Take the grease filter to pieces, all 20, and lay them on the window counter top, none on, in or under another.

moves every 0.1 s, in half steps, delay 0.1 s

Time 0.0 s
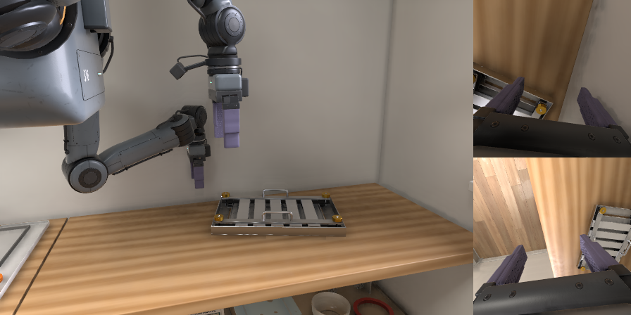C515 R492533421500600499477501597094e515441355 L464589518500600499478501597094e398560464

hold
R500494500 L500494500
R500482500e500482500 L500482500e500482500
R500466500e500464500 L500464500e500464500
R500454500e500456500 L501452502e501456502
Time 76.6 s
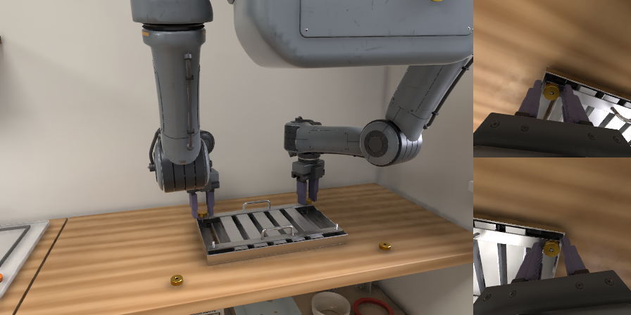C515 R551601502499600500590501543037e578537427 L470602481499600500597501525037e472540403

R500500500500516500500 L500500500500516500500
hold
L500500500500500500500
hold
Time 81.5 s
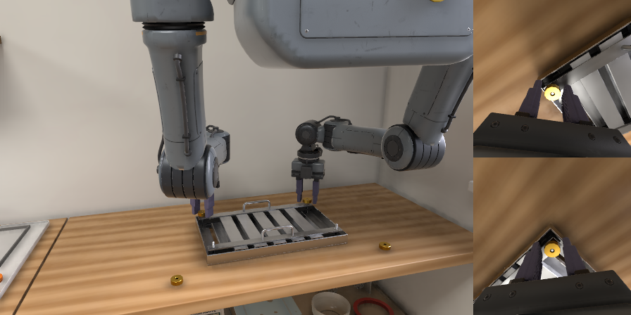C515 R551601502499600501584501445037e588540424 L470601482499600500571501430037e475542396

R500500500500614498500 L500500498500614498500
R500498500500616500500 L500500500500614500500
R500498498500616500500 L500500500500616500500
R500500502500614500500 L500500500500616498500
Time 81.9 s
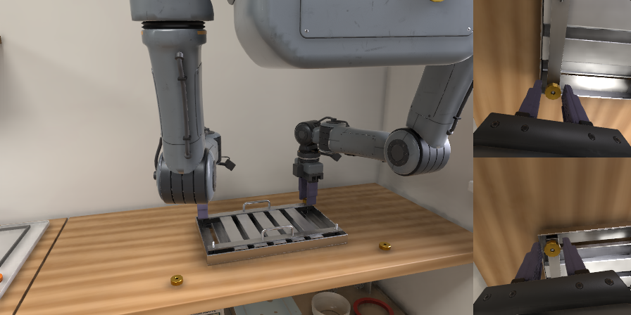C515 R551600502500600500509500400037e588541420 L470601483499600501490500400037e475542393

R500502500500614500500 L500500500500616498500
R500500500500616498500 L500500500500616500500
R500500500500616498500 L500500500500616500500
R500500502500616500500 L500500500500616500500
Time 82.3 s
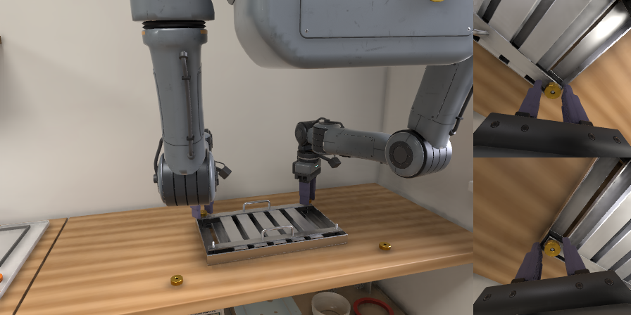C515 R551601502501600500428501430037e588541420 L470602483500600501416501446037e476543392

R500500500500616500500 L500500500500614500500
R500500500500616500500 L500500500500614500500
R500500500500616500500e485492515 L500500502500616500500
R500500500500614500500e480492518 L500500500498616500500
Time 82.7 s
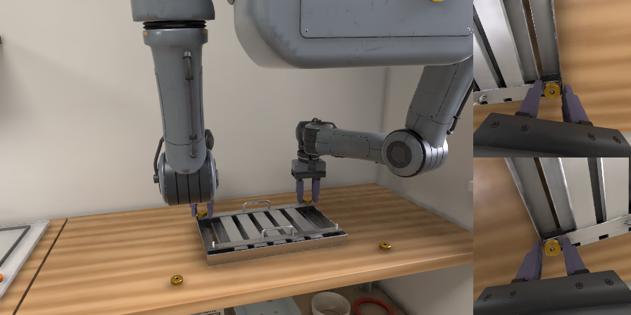C515 R551601502500600500401500513037e586540421 L471602483500600500405500532037e475542394

R498500502500616500500e480492518 L500500500498616500500e495494527
R500502500498616500500 L502500502500616500500e492492531
R500500500498616500500 L500500502500616500500e488492528
R500500500500616498500 L500500500498616500500e488490528
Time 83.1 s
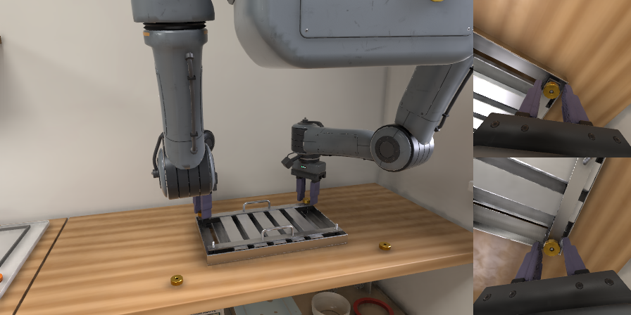C515 R551601502499600499448500585037e581538425 L471602482500600500466500594037e473541399

R500498500500616498500e479490514 L500502500498616500500e489492524
R500498500498614500500e495496507 L500502500500616500500e493496513
R502500500498616500500e504500503 L500502498500616500500e499498504
R502500500500616500500e502500500 L500500500500616500500e502500500
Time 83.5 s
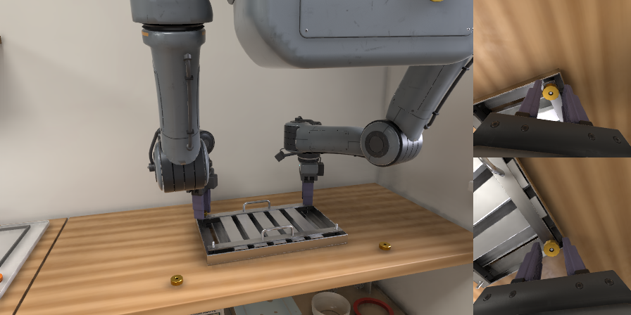C515 R551601502499600499534501594037e578537427 L471602482499600499552501585037e471540403

R500500500500614500500e500500498 L500498500500612500500e504500499
R498500500500604500500e502500498 L500498500500602500500e504500501
R500500500500584500478e502500498 L500500500500586500478e502498502
R500500500500550500500e500500498 L498500500500550500500e500498500
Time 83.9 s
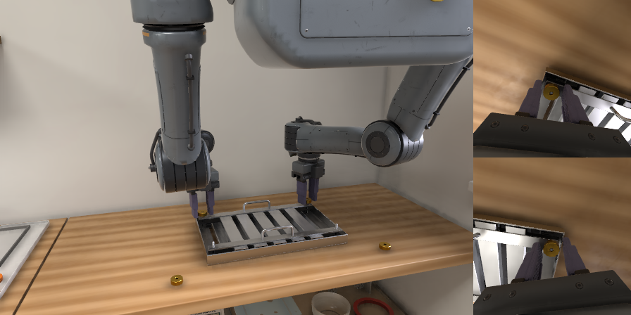C515 R551601502499600500590501543037e578537427 L470602482499600500597501524037e472540403

Re500500498 L498500500500516500500
hold
hold
hold
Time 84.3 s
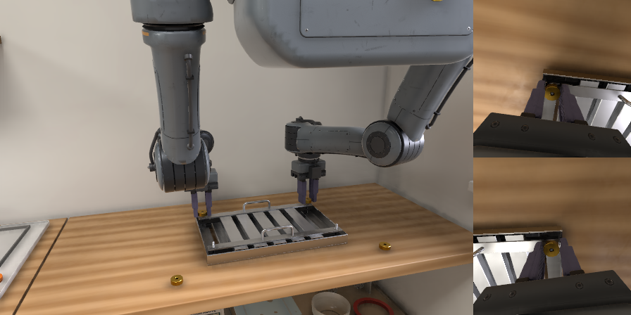C515 R551601502499600500593501537026e578537427 L470602482499600500599501517026e472540403

hold
hold
R502500502500464500500 L500498500500464500500
R502500502500426500500 L500498500500424500500
R502500502500400500500 L500498500500400500500
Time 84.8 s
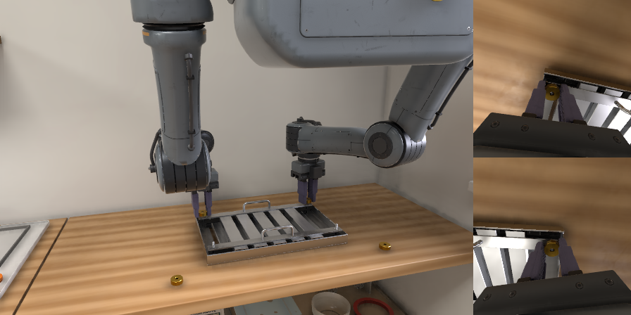C515 R551601502499600500580501560026e581538426 L470602482499600500590501544025e473540401

R502500500502386500500 L502498500500388500500
R502500500502382500500 L502498500500384500500
R502500500500382498500 L504498501500382498500
R502500500500382498500 L504498501500382498500
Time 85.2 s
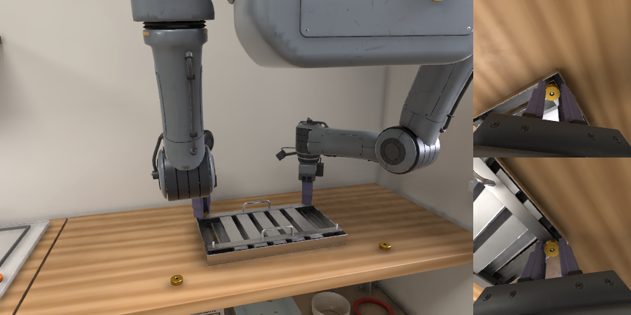C515 R551601502499600499506501600026e585540422 L471602481499600499525501597025e475542395

R502500500500382500500 L504498503500382498500
R502500500500382500500 L504498503500382498500
R502500500502380500500 L504498503500380498500
R502500502502380500500 L504498503500382500500
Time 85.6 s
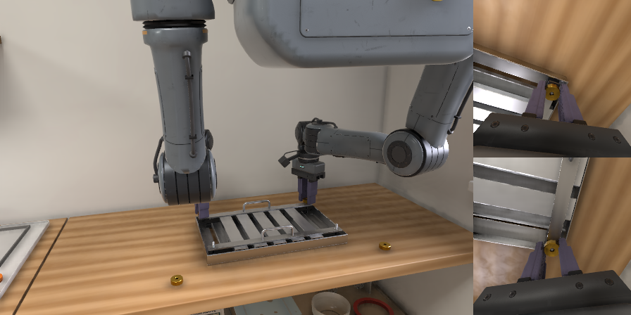C515 R551601502500600499426501567026e588541420 L471602482500600499440501580025e476542392

R502500502502382500500 L503498505500382500500
R502500502502382500500 L503498505502380498500
R502500502500380500500 L503498507502382500500
R502500502500380500500 L503500507502382500500
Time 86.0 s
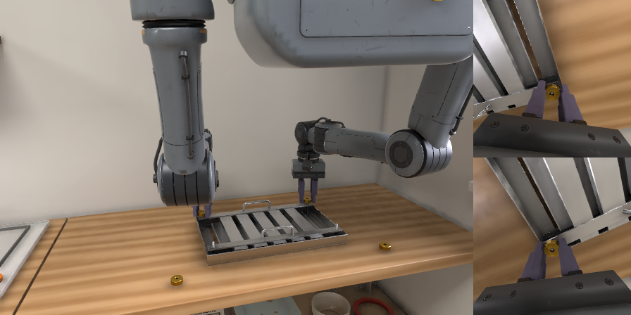C515 R550601502501600499401501483026e589541420 L471602482501600499400501503025e476542392

R502498502502382500500 L501500506502380500500
R500498502502382500500 L501500506502382500500
R500498502500382500500 L499500506502382500500
R500498502500380500500 L499500506502382500500
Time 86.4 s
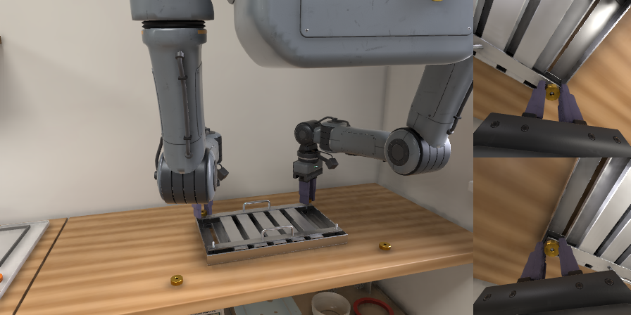C515 R551601501500600500451501413026e589540422 L471602483501600500435501424025e476542394

R500498502500382500500 L497500505502382502500
R500498502500382500500e502490533 L497500504502380502500
R498498500500382500500e505488538 L497500504502382500500
R500498500500382500500e507488538 L497498504500382500500
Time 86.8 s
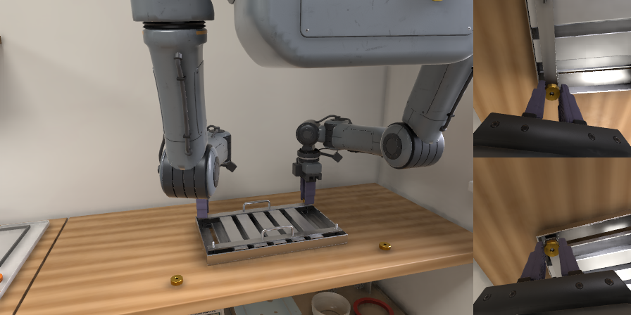C515 R551601501500600501528501404026e589539426 L470601482500600500508500400025e476541397

R500498502500382500500e505492527 L497498504500382500500
R500498502502384500500e504498511 L497498504502382500500e506496520
R500498502502384500500e502500502 L498498502502380500500e501500504
R500500502500382500500e502500502 L498498502500380500500e498500500
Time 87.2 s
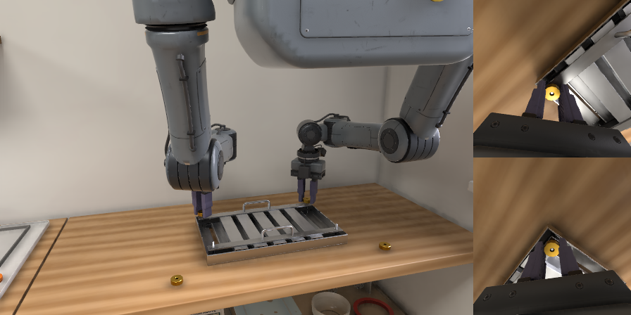C515 R551601501499600500596501473026e589537432 L470601482500600500589501455025e478540403

R500500502500386500500e502500498 L500498502500386502500e496498499
R500500502502398500500e503500496 L500498502500398502500e498498502
R500498500502414500500e502500500 L500498500500414500500e498500502
R500488502500450500500e489500496 L500488500500450500500e486500499
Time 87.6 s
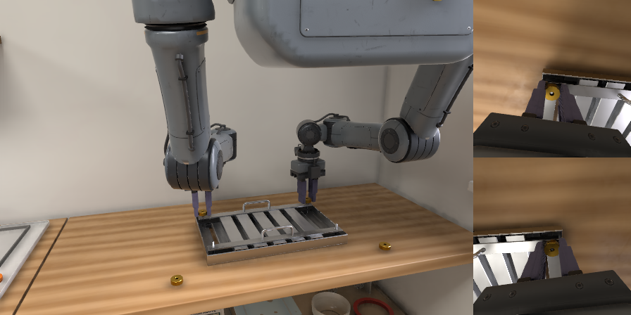C515 R551600502499600500587501549026e590537432 L470601481499600499595501531025e477540403

R500480502500484500500e476502489 L500478500500484500500e474500499
R500474502e472502486 L500476502e470500498
R502476502500500500500e472502486 L502478500e472500498
R502486498e482500490 L500486498
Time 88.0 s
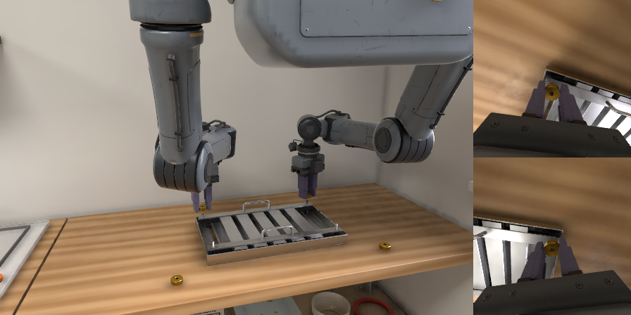C515 R551596502499600500584501555026e586537430 L470597482499600499593501537025e473540403

Re495500497
hold
hold
R513498517500510500500 L482500507500508500500
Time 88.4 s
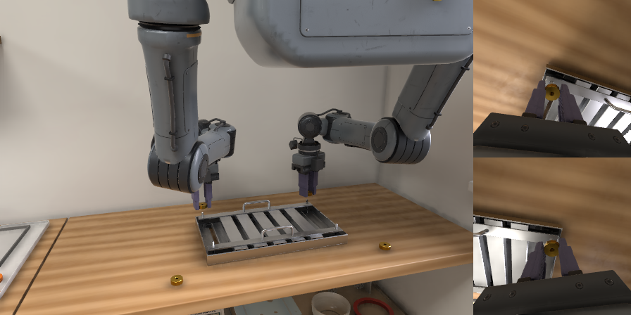C515 R551595502499600500584501555026e583537429 L470596481499600499593501537025e470539402

R526498534500522500500 L465498513500518500500
R532498543500528500500 L453498521500524500500
R534500545500530500500 L444498524502528500500
R538502546502532500500 L440500525502530500500
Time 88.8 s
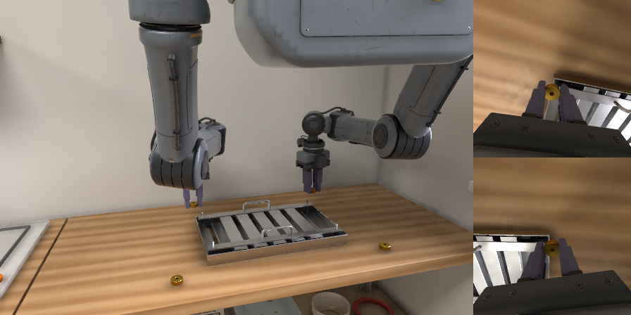C515 R558595510499600499593501538026e587536435 L460596485499600500598501521025e471539405

R540502547502532500500 L440502523500530500500
R538506546500530500500 L439508521500528500500
R536510546500530500500 L439514521502528500500
R531524539502532500500 L452528517500528500500
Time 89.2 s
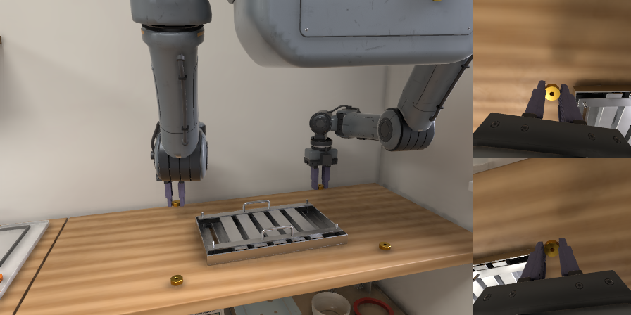C515 R566596521499600500599501514026e593532443 L446598490500600500600500498025e471537410

R524540525502532500500 L467540512500528502500
R514546513500528500500 L482544507502524502500
R504544503500522500500 L495540503502518500500
R498526500502512500500 L500524500500510500500
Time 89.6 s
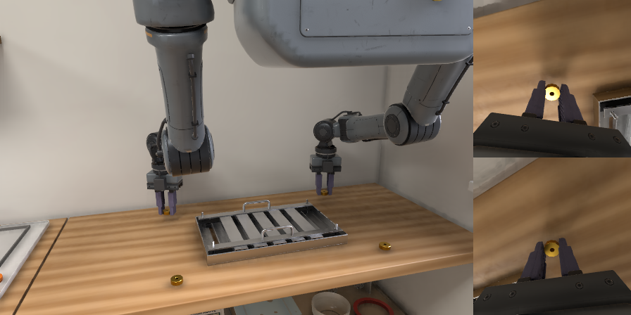C515 R569606524499600500600501493026e598530446 L442607492499600500598501480025e474535414

L500506498500504500500
L500500500
hold
R500502500
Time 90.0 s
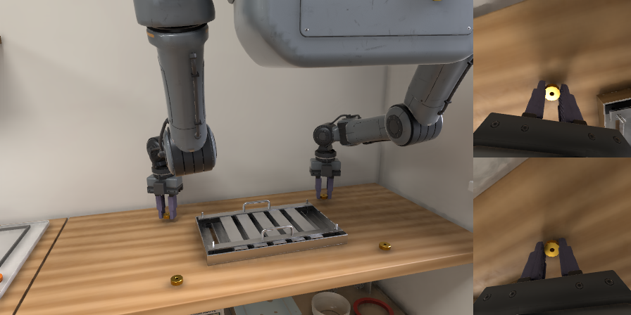C515 R569607524499600501600501491026e598531446 L442608492499600500598501478025e474535414

R502508500 L502508500
R504514501 L504516501
R504514501 L504516501
R502512500500500500514 L500514502500500500515
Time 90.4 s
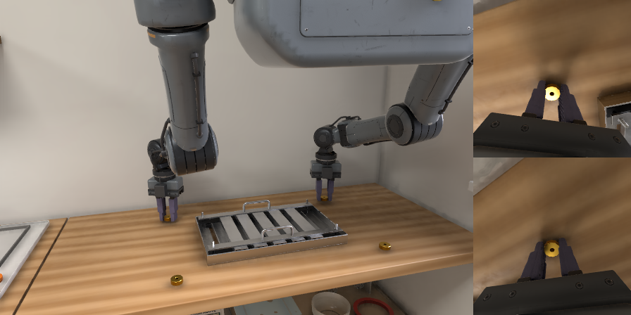C515 R570609524499600501600501491026e599530446 L443610492499600500598501478025e475535415

hold
R500502500
hold
hold
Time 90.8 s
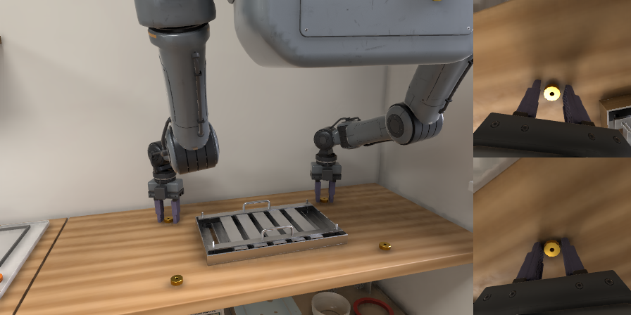C515 R570610524499600501600501491040e599530447 L442611493499600500598500478040e475534415

hold
R500496500 L500496500
R500478500500506500500 L498478502500504500500
R500456500500512500500 L495456503500508500500
R498442498500520500500 L500436502500518500500
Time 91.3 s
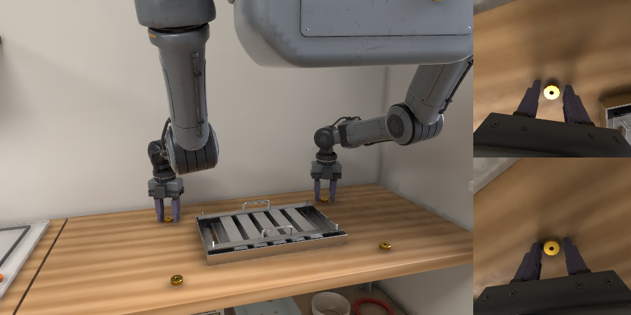C515 R570607524499600501599501488040e598531445 L442608493499600500597501476040e473535414

R499438494500530500500 L512426500500528500500
R500442478498536500500 L533436496500532500500
R500450461498536500500 L552454496500530500500
R499472445498536500500 L570478496498530500500
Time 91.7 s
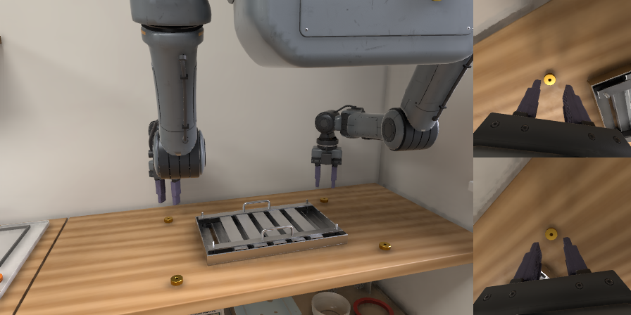C515 R570595522499600501595502469040e593534440 L445594493499600501591501459040e469537410

R495490434498536498500 L580494497498532500500
R493498431498536498500 L586502497500534498500
R495500432500536500500 L586504499500534498500
R497502432500534500500e501520423 L582502500500534500500
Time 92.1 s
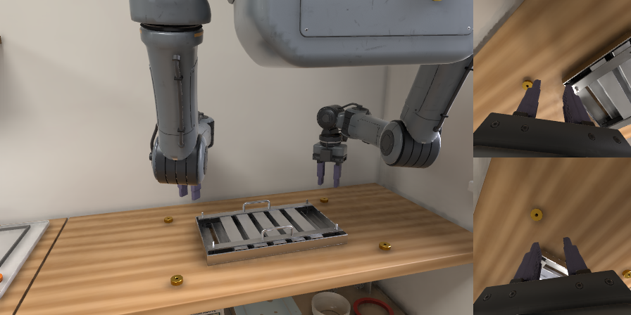C515 R569591507500600501581501441040e587540420 L464592492499600501576501436040e473538406

R495502432500534500500 L580500499500532500500
R495502432500536500500 L582500496500532500500
R495502434498536500500 L585500494500534500500
R494502436498534500500 L582502496500534500500
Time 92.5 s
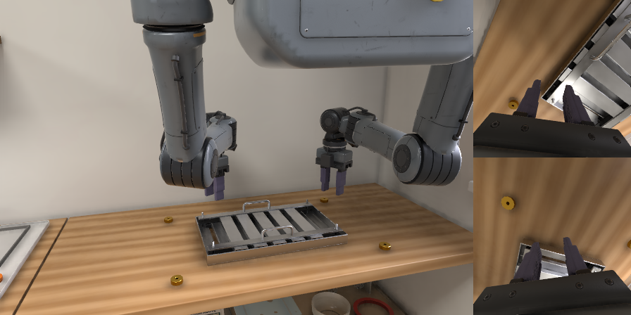C515 R568591492500600502562501421040e588543405 L483592492499600501558501418040e477539405

R490502435500534500500 L582502498500532498500
R491502433500536500500 L582500498500532498500
R493502431500534500500 L580498497500532500500
R494502440500530500500 L567496499500528500500
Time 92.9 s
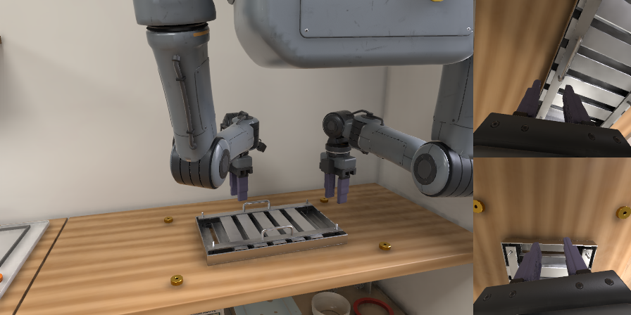C515 R566591477500600501538501408040e593543390 L501592491499600501535501406040e482539406

R496500450500526500500 L549498499500520500500
R497500473498516502500 L527500499500510500500
hold
R500500500500500500500
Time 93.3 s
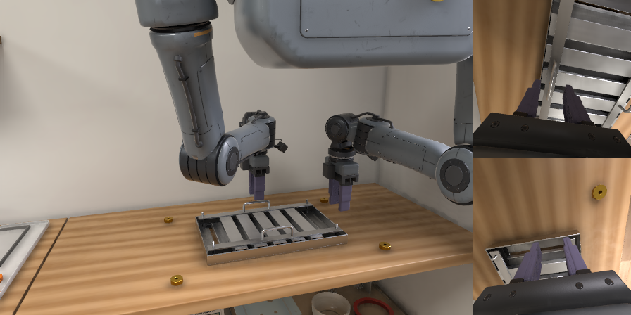C515 R566591468500600501523501403040e595542385 L510592491499600501523501403040e484538407

hold
R500500500
L500502500
L498518502
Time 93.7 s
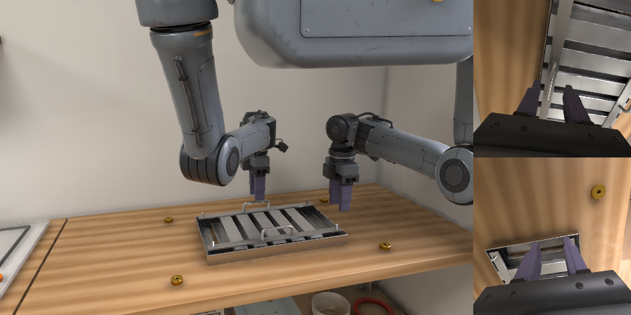C515 R565591468500600501523501403040e595542384 L510592491499600501523501403040e484538407

L497536504
L498540502
R500500500 L500530502
L500516502
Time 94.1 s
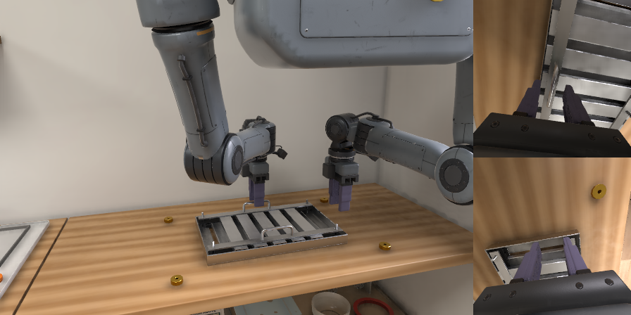C515 R565591468500600501523501403040e595542385 L510598492499600501523501403040e487538406

hold
hold
L500500500500500498460
hold
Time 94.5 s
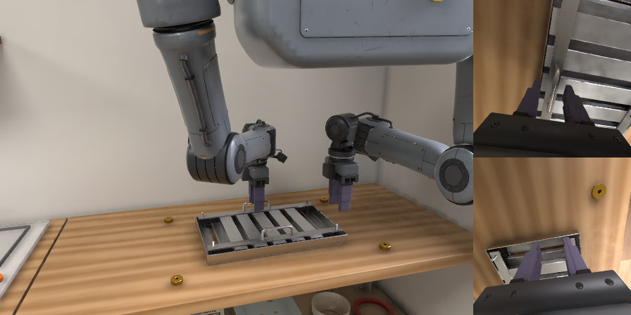C515 R565591468500600501523501403040e595542385 L509600492500600501523501403040e488538406

L500500500500500500500
hold
hold
hold
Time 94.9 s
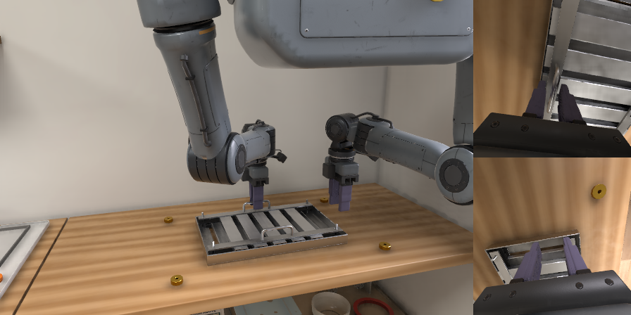C515 R565591468500600501523501403040e595542385 L509600492500600501523501403010e488538406

hold
hold
R496500499 L500496500
R483500493 L500476500
R465500483 L500456502
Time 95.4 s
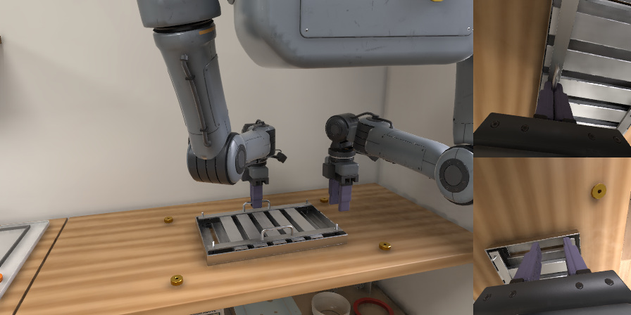C515 R565591468500600501523501403040e596542385 L509600492500600501523501403006e487538406

R442498472 L489460516
R427498467 L478474530
R419500466 L462486550
R415502467 L448498565
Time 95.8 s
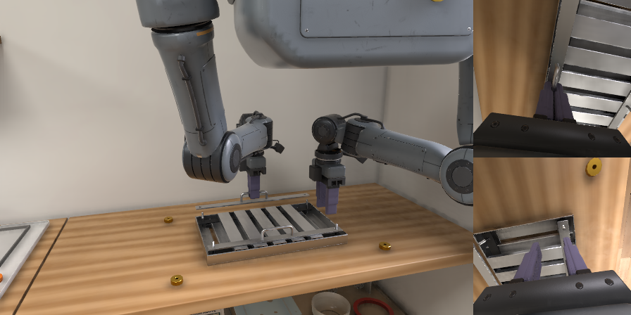C515 R551591461501600501523501403040e599543387 L506592497500600501523501403006e486536412

R413502465 L443502570
R416502463 L444506564
R420500462 L458522547
R423498466 L474542529e498482528
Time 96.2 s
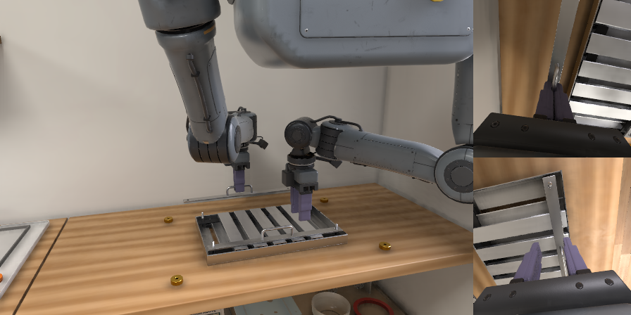C515 R532592453501600501523501403040e597544394 L494594511500600500523500403006e486529423

R440498474 L489548514e498488518
R459500482 L497544505
R482502490 L502524500
R494500499 L500506498
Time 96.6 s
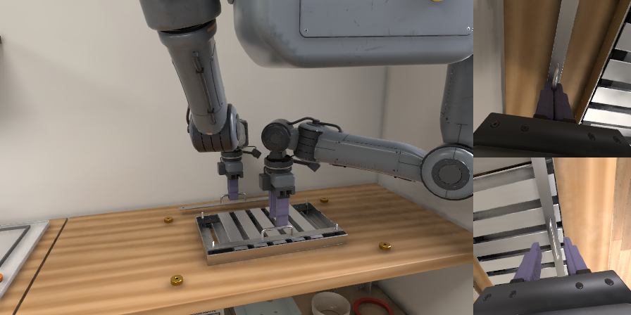C515 R521591448501600501523501403040e594544397 L492604514500600501523501403006e487527426

hold
hold
R502522498 L500508500
R504540499 L500516500
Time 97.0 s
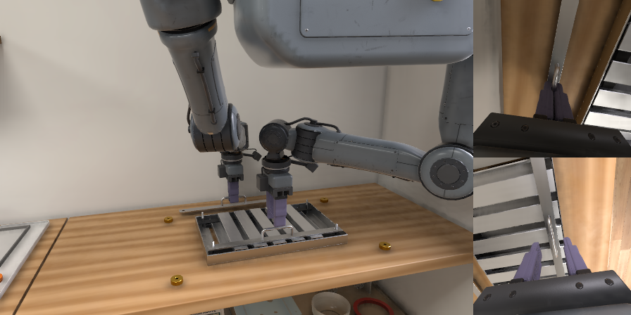C515 R520592448500600501523501403040e594544397 L492604514500600501523501403006e487527426

R504540501 L500516500
R502528500 L500510500
R500514500 L500504500
hold
